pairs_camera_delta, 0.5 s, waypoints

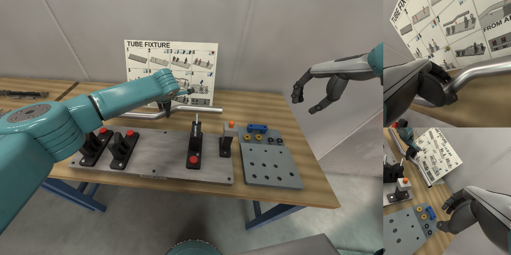R 298 -63 377, 0 66 75, -34 -70 62, 30, tips 15 24 124, 24 70 125, 6 69 126. L -115 -68 633, 0 67 74, 50 64 -58, 28, tips 15 -24 124, 24 -67 126, 6 -67 125. Base. Camera 1338, 0 -67 -75

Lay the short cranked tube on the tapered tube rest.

R: position x=+0 y=+0 z=+0 grip=+1 thumb thumb_x=+0 thumb_y=+0 thumb_z=+0 middle middle_x=+0 middle_y=+0 middle_z=+0 | L: position x=-9 y=-15 z=-78 rotation rx=+0.0 ry=-0.1 rz=+0.0 grip=-15 thumb thumb_x=+2 thumb_y=-23 thumb_z=-7 index index_x=-1 index_y=+13 index_z=-3 middle middle_x=+0 middle_y=+11 middle_z=-4 | base forward=+0 left=+0 turn_left=+0.0
